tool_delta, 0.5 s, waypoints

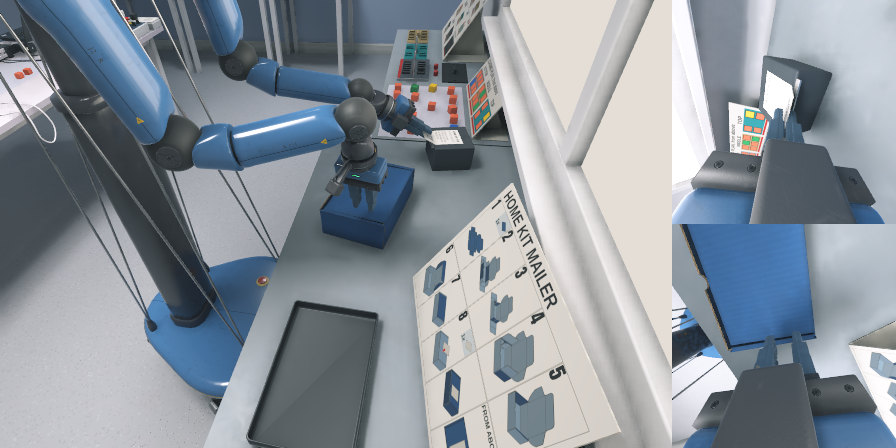R 38 557 681, 8 98 18, 91 0 -41, 24. L 228 582 1015, 84 55 0, -55 84 0, 6. Base. Camera 675, -3 67 74, 100 4 0

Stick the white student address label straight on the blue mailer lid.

R500500500 L499494494500501501495 B501500500
